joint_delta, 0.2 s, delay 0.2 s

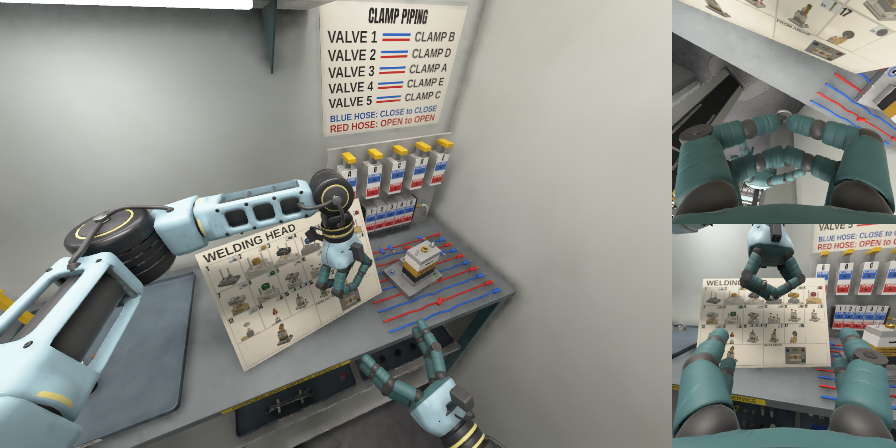R joints -38 37 -22 134 9 9 93, 357 -65 1011, 77 64 7, 64 -77 0, 112, tips 19 -66 131, 19 66 131, -19 66 131, -19 -66 131. L joints 88 28 -84 94 -80 88 36, 448 36 1051, -13 -19 -97, 86 -50 -2, 5, tips 19 10 108, 19 -11 108, -19 -6 108, -19 6 108. Torso joints 759. Base. Camera 137 13 1471, 77 12 -62, 16 -99 0

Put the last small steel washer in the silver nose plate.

R501500500500500500500500t500500500i500500500m500500500r500500500 L500500500499500500500495t500498499i500505497m500506496r500494496 B517481500
